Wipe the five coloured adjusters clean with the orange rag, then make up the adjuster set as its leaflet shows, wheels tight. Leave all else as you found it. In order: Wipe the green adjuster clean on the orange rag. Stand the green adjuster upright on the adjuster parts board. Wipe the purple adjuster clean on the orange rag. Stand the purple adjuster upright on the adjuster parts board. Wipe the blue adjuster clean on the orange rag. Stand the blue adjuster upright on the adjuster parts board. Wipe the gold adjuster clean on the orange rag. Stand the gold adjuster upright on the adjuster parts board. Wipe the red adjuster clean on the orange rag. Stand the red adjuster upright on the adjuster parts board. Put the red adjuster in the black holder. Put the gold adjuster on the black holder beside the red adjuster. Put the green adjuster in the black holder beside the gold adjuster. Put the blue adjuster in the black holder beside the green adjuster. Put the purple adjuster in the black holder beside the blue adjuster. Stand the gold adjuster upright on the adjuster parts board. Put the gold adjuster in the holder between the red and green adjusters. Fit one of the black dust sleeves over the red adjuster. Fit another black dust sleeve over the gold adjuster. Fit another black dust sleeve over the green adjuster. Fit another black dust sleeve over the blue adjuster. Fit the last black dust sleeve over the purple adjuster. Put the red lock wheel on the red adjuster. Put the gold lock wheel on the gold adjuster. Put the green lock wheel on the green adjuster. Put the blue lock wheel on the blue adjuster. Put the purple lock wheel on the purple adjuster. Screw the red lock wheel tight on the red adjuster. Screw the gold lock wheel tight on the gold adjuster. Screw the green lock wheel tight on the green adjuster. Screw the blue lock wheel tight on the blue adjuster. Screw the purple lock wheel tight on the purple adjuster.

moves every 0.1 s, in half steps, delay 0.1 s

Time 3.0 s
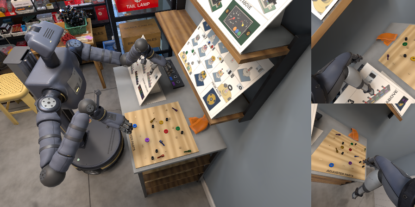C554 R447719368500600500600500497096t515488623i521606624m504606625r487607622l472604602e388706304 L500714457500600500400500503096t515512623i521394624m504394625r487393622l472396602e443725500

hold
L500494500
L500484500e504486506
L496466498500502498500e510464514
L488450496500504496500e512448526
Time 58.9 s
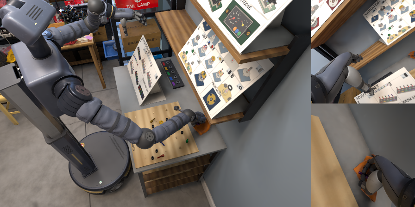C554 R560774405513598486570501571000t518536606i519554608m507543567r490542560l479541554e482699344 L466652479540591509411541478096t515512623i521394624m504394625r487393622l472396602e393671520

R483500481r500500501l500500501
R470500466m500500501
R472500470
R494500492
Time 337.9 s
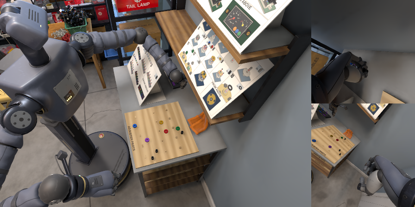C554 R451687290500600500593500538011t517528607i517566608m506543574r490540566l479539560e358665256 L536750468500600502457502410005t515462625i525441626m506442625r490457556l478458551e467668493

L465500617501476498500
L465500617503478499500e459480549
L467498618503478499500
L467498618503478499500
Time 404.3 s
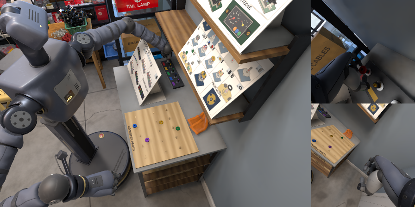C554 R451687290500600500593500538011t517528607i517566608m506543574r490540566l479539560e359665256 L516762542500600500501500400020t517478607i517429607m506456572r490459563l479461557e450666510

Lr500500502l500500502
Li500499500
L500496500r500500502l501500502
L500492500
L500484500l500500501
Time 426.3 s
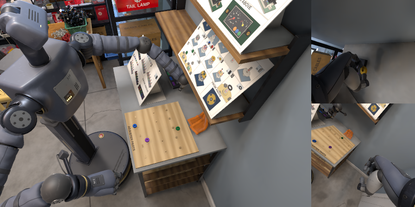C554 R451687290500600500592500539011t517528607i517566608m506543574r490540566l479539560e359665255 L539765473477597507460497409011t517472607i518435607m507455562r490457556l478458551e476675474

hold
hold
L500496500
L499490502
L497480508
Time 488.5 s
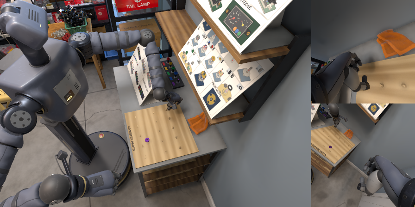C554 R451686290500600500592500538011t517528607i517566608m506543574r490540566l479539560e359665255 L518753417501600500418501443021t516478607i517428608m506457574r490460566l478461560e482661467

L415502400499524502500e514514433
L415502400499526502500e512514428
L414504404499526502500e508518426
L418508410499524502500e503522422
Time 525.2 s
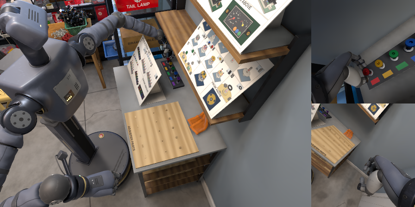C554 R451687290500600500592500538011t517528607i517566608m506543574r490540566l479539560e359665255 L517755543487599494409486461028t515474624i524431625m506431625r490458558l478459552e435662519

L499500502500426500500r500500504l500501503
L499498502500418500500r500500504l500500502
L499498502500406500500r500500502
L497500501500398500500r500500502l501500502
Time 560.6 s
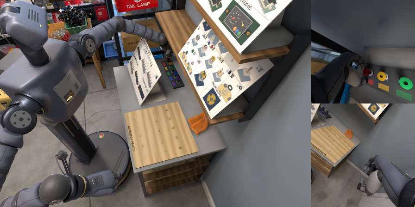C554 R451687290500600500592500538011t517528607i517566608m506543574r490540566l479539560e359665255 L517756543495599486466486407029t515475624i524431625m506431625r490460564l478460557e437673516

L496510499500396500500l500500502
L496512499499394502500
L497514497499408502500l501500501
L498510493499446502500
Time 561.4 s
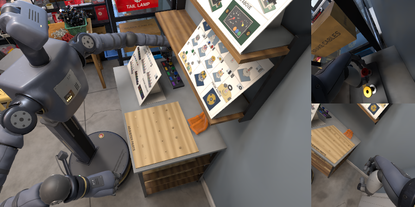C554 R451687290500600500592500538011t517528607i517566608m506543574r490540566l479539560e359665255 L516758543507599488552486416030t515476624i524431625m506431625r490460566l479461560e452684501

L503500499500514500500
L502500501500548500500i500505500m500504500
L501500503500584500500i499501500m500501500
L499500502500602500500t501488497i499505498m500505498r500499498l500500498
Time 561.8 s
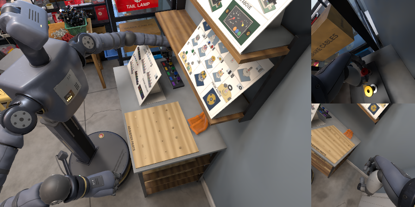C554 R451687290500600501592500538011t517528607i517566608m506543574r490540566l479539560e359665255 L517758543504599487530486406022t515473624i524435625m506435625r490460566l479461560e445682508

L500498500498604499500t502478493i498510497m500509497r500500497l500500497
L503498497498604499500t502476492i498511497m500510496l501500497
L505498498498602499500t502479493i498512497m500510496r500500497l501499497
L503498497498594499500t501481494r500500497
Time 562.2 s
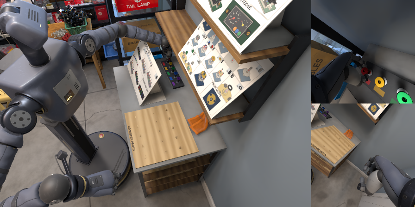C554 R451687290500600501592500539011t517528607i517566608m506543574r490540566l479539560e359665255 L517758543493599487457486411018t515469623i523435625m506436625r490460563l479461557e435673517

L501498496498584499500t501484495i499511497m500509497r500500497l500500498
L501498496501576498500t501486496i499508498m500507498r500500497l500500498
L501500498501570498500t501489497i499506498m500505498l500500498
L500500500498566499500t500492498i499505499m500504499r500499497l500499498
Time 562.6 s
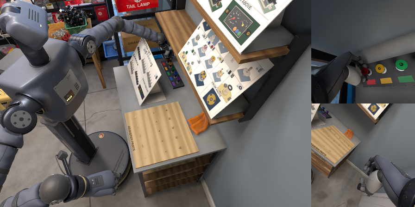C554 R451687290500600500592500538011t517528607i517566608m506543574r490540566l479539560e359665255 L517758543487599494414486451019t515470624i524436625m507436625r490460560l479460554e432669519

L501500498498564499500t500494498i499504499m500503499l500499498
L499500497500564500500e507524492
L498500499500568500500t500495499r499499499l500499499
L498500499500560500500t500493499
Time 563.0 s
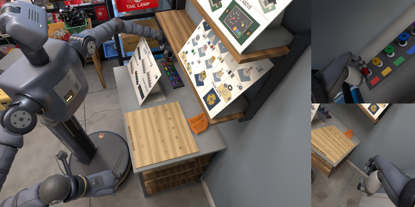C554 R451687290500600501592500538011t517528607i517566608m506543574r490540566l479539560e359665255 L517758543486599500401486496020t515471624i524436625m507436625r490459557l479459552e434675517

L499500497500532500500t500491498i499505499m499504499r500499499
L498500499500510500500r500498499
Lt501492498m500504499
Lt501493498m500503499
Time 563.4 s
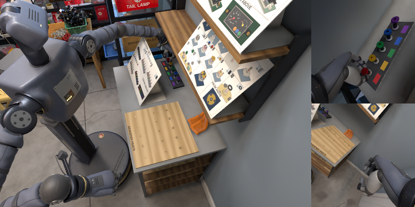C554 R451687290500600500592500538011t517528607i517566608m506543574r490540566l479539560e359665255 L517758542486599502402486517020t515471624i524436626m506436625r490457556l478459551e435678515

L500500500t500495499i500504499
hold
Lt500495499i500503499m500502499r500500501
L498500499500498500500t500497499i499502499m500501499
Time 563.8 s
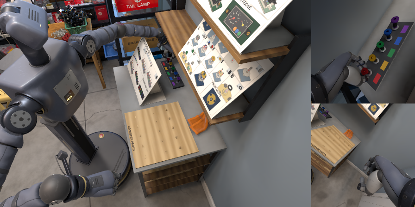C554 R451687290500600500592500538011t517528607i517566608m506543574r490540566l479539560e359665255 L517758542486599502402486516020t515471624i524436626m506436625r490457556l478459551e435678515

L500500500500492500500t500499500i499500500m500500501r500500499
L499496502500476500500t500501500i500498500m500499500r500500499
L499492504500454500500t500502500i500497500m500497500
L499488502500440500500t500504500i500496500m500496500
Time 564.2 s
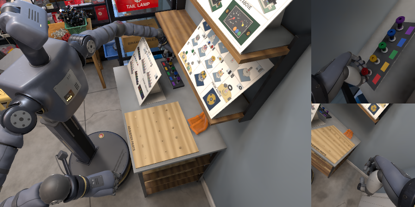C554 R451687290500600500592500539011t517528607i517566608m506543574r490540566l479539560e359665255 L517758543486599499401486499024t515473624i524434625m506434625r490457556l478459551e433674517

L500488500500436500500t500503500m500497500
L500490500500436500500i500498500r500501502l500500503
L501494503500436500500r500502506l500501503
L501498503500432500500r500501504l501502506
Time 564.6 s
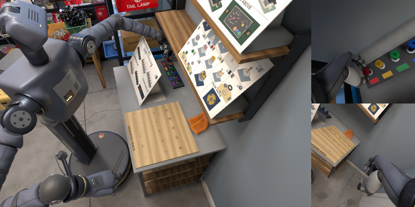C554 R451687290500600501592500539011t517528607i517566608m506543574r490540566l479539560e359665255 L517756543487599494412486455029t515475624i524431625m506431625r490458559l478459553e433666519

L499500502500422500500
L497500501500410500500r500500502l500500503
L499498502500402500500l500500502
L499500502500398500500m501499500r500500502l500500502
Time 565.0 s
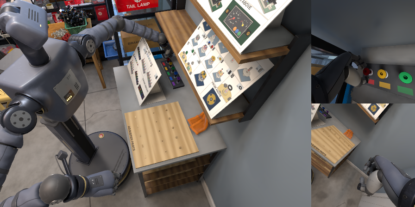C554 R451687290500600500592500539011t517528607i517566608m506543574r490540566l479539560e359665255 L517756543494599487456486412029t515476624i524431625m506431625r490459562l478460558e435671517

L498504499500396500500r500500502
L496510499500396500500r500500502
L496512499499396502500r500500502
L497514497499406502500
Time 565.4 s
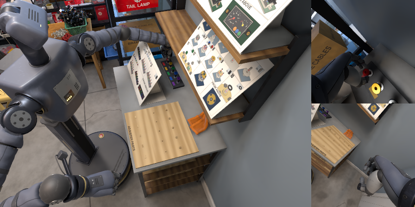C554 R451687290500600500592500539011t517528607i517566608m506543574r490540566l479539560e359665255 L516757544505599486529486405030t515476624i524431625m507430625r490459565l478461559e446682508

L498510493499442502500r500501501
Lr500501501
hold
L497500501500500500500
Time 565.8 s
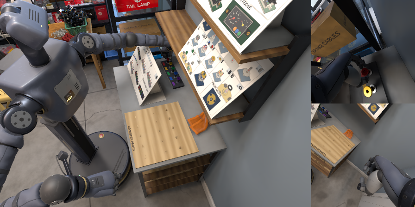C554 R451687290500600500592500538011t517528607i517566608m506543574r490540566l479539560e359665255 L516758543507599488552486416030t515476624i524431625m507430625r490460566l478461559e452685501

hold
hold
hold
L501500498
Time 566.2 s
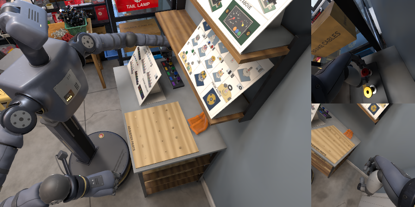C554 R451687290500600501592500538011t517528607i517566608m506543574r490540566l479539560e359665255 L516758543507599488552486416030t515476624i524431625m507430625r490460566l479461559e452685501

hold
hold
hold
L500500500500504500500t500495500i500505500m500504500
L500502500500512500500
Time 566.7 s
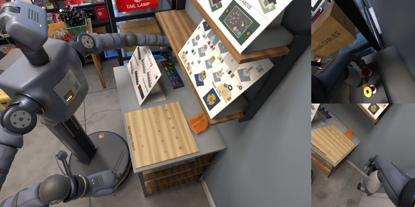C554 R451687290500600500592500538011t517528607i517566608m506543574r490540566l479539560e359665255 L516758543507599488552486416030t515476624i524431625m507430625r490460566l479461559e452685501

L499500502500542500500m500504500
L501500503500572500500t501495499i500503499e444476554
L501500503500588500500t502487496i499506498m499505498r500500498l500500498
L500500500500588500500t502480493i498509497m499508496r500500497l501500497
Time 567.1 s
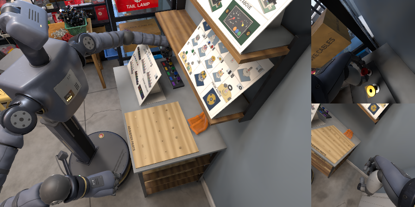C554 R451687290500600501592500539011t517528607i517566608m506543574r490540566l479539560e359666255 L517759543502599486517486403021t515471624i524435625m507434625r490460566l479461559e443681510

L501498498498576499500t501482495
L503498499498564499500t500484495i499510497m500508497r500500497l501499498
L503498499500560500500r500500497l500500498
L501498498500558500500t500486496i499509498m500507498l500500498
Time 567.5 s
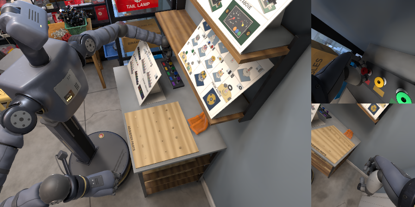C554 R451687290500600501592500539011t517528607i517566608m506543574r490540566l479539560e359666255 L517759543495599487465486407018t515469624i524436625m506435624r490460562l479460556e436674516

L501498498498556499500t500487496i498508498r500500497l500500498
L501498498498556499500t500488496i498507498m500506498l500499498
L501500498501558498500t500490497r500499497l500499498
L500500500501558498500t500491497i499506498m500505498l500499498
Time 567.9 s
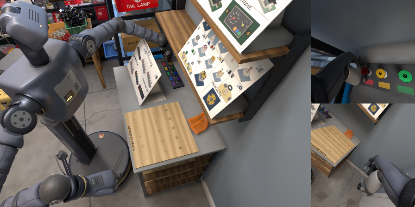C554 R451687290500600501592500539011t517528607i517566608m506543574r490540566l479539560e359666255 L517759543490599490430486430019t515469624i524436625m506435625r490460559l479460553e433669519

L500500500500556500500m500504499l500499498
L500498500500556500500i499505499r499499499
L501500498500558500500t501489497m500505499
L499500497500558500500t501488497i499506498m500506498r499499499
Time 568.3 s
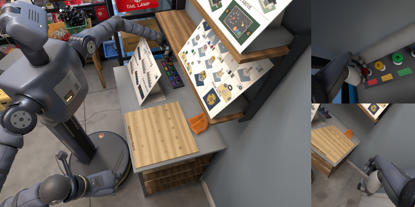C554 R451687290500600501592500538011t517528607i517566608m506543574r490540566l479539560e359666255 L517759543487599495407486465019t514470624i524436625m506435625r490459557l478458551e433670519

L499500497499558502500r500499499
L499500497500556500500t501489497m500505498
L499500497500536500500
L499500497500514500500
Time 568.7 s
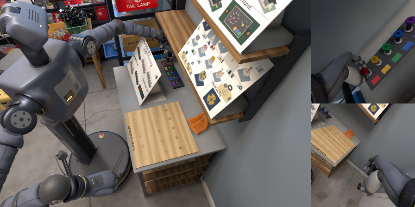C554 R451687290500600501592500538011t517528607i517566608m506543574r490540566l479539560e359666255 L517759542486599500401486503019t515470624i524436625m506435625r490458556l478458551e433676517

hold
hold
L497500501500494500500t500492498i499505499m500504499
L497498501500484500500t500497500i500502500m500501500
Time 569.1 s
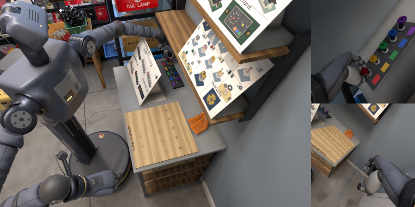C554 R451687290500600500592500538011t517528607i517566608m506543574r490540566l479539560e359666255 L517759542486599501401486505019t515470624i524436625m506435625r490458556l478458551e433676517

L499494502500466500500t500501500i500499500m500499500
L499490502500448500500t500502500i500498500m500498500
L499488502500438500500t500503500i500497500m500497500
L499488502500436500500
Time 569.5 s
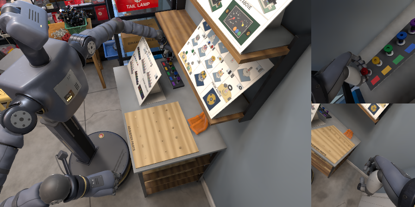C554 R451687290500600500592500538011t517528607i517566608m506543574r490540566l479539560e359666255 L517757543487599497404486477023t514472624i524434625m506433625r490458556l478458551e432668519

L500492500499432502500t500502500r500500501
L499498502499426502500t501502500i500499500r500502503l500500503
L499500502500418500500i500499500r500502506l500501503
L499500502501406498500i500499500r500501504l501502506
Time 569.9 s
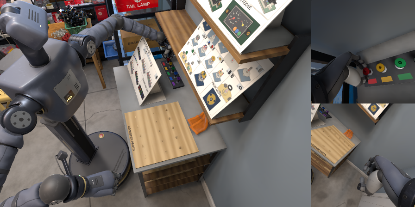C554 R451687290500600500592500539011t517528607i517566608m506543574r490540566l479539560e359666255 L516756543489599490427485433028t515474624i524432625m506431625r490459558l478458553e433668519

L499500502500392500500t500501500i500499500r500500503l500501503
L499504502500386500500r500500502l500500503
L497508501500386500500r500500502l500500502e559562449
L496514499500386500500r500500502e573554435
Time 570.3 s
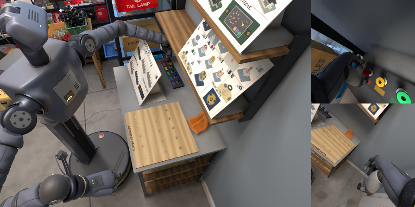C554 R451687290500600500592500539011t517528607i517566608m506543574r490540566l479539560e359665255 L517757543500599486495486401029t515475624i524431625m506431625r490460563l478460557e441679512

L497514497499396502500r500500502e581540425
L498510495499436502500r500500502l500500501e558520447
L498502495499476502500r500500502
L496500499l501501501
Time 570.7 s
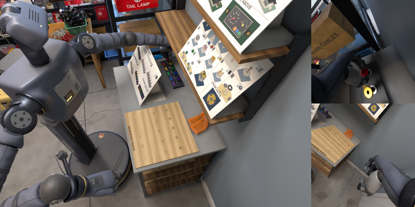C554 R451687290500600500592500538011t517528607i517566608m506543574r490540566l479539560e359665255 L517759543508599488552486416029t515475624i524431625m506431625r490460565l478460559e452684502

hold
hold
hold
hold
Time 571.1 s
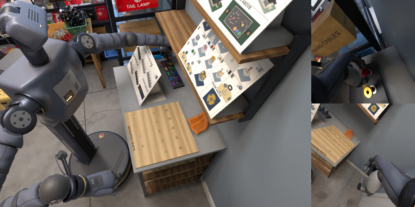C554 R451687290500600500592500539011t517528607i517566608m506543574r490540566l479539560e359665255 L516759543507599488552486416029t515475624i524431625m506431625r490460566l479461560e453684501

L501500498
hold
hold
hold
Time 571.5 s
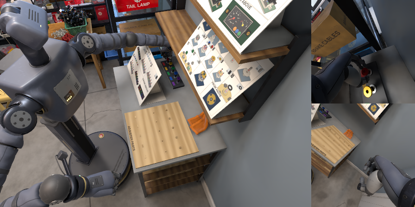C554 R451687290500600500592500538011t517528607i517566608m506543574r490540566l479539560e359665255 L516759543507599488552486416029t515475624i524431625m506431625r490460566l479461559e453684501

L500500500500504500500t500495500i500505500m501504500
L500500500500512500500
L500500500500532500500i500505500m500504500
L501500503500552500500t500495499m500502499
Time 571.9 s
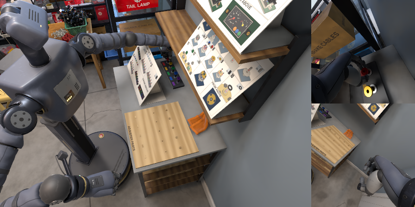C554 R451687290500600501592500538011t517528607i517566608m506543574r490540566l479539560e359665255 L517759543506599487542486411022t515472624i524435626m507435625r490460566l479461559e450684504

L502500501500562500500t502483495i499507498m499507497r500500497l500500498
L502500501500564500500t503473490i498512496m499511495
L503500499500564500500t502477492r500500497l501500497
L503498499499564497500i498513496m500511496r500500497
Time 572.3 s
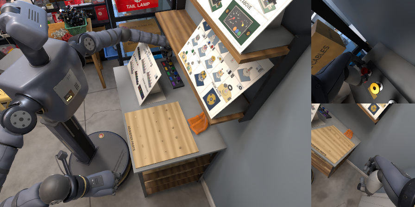C554 R451687290500600501592500539011t517528607i517566608m506543574r490540566l479539560e359665255 L517759543499599486498486401018t516468623i524436625m505436624r490460563l479461557e441680512

L501498498499564497500t501481493i498512496r500500497l501499497
L501498498500564500500t501482494i498511497m500509497r500500497
L503498499500564500500t500484495i498510497m500508497r500500497l500500498
L503500499498564499500t500485495i498509497m500507497l500500498
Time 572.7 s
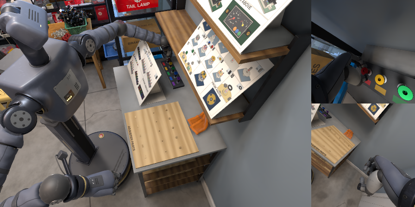C554 R451687290500600501592500539011t517528607i517566608m506543574r490540566l479539560e359665255 L517759543493599488452486413018t516469624i524436625m505436625r490460560l479460554e435673517

L501500498498566499500t500487496i499508497m501507498r500499497l500500498
L501498498500566500500m501506498l500499498
L501498498500564500500t499487496i499508498
L501500496500564500500t499489497i499506498m500505498r499499499l500499499
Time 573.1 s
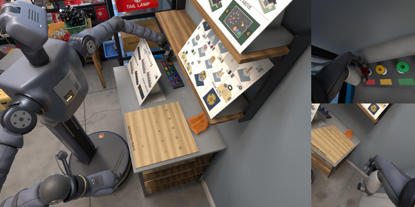C554 R451687290500600500592500539011t517528607i517566608m506543574r490540566l479539560e359665255 L517759543488599492418486445019t516470624i524436625m506436625r490459557l479460552e433669519

L501500496500564500500t498488496i498507498l500499499
L501500496498566499500t498487496m500506498r499499499
L501500496498566499500t497486496r500498499
L499500497500560500500t497487496
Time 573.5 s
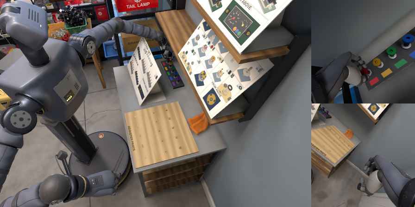C554 R451687290500600501592500538011t517528607i517566608m506543574r490540566l479539560e359665255 L517759542486599498402486488018t517470624i523437625m506436625r490458556l478459551e433673518

L498498499500526500500t497485496m500507498
L499500502500492500500t496484495m500508497
L499500504500486500500t495485495i500504499
Li500503499
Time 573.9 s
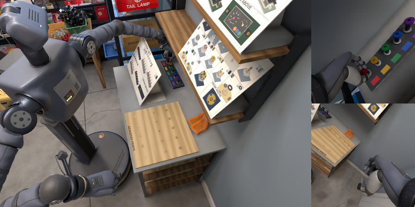C554 R451687290500600501592500538011t517528607i517566608m506543574r490540566l479539560e359665255 L517759542486599499401486494017t517470624i523439624m506435625r490457556l478459551e433674518

Lt495487496m500508497
L499500502
L499500504t496491497i500502500m500506498
L499500502t498497499i500501500m500502499
Lt500501500i500499500m500499500
Lt500502500i500498500m500498500
